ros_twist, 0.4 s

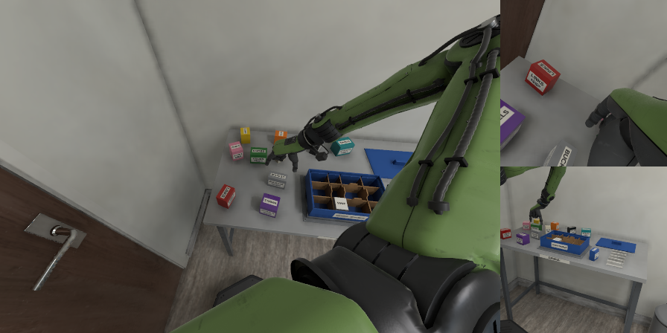R 440 -306 127, 0 0 -100, 67 74 0, 60, tips 15 -4 124, 15 98 126, 6 44 74, -10 40 66. Base. Head -25 52. Camera 118 -32 647, 56 -26 -79, -42 -91 0

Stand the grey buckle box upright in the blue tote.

twist: {linear: {x: -0.005, y: -0.002, z: -0.120}, angular: {x: -0.02, y: 0.00, z: -0.01}}
gripper: {position: 0.060}
thumb: {thumb_x: 0.000, thumb_y: 0.000, thumb_z: 0.000}
index: {index_x: 0.000, index_y: 0.000, index_z: 0.000}
middle: {middle_x: 0.000, middle_y: 0.000, middle_z: 0.000}
ring: {ring_x: 0.000, ring_y: 0.000, ring_z: 0.000}
cmd_vel: {linear: {x: 0.000, y: 0.000}, angular: {z: 0.000}}
head: {pan: 0.00, tilt: 0.00}
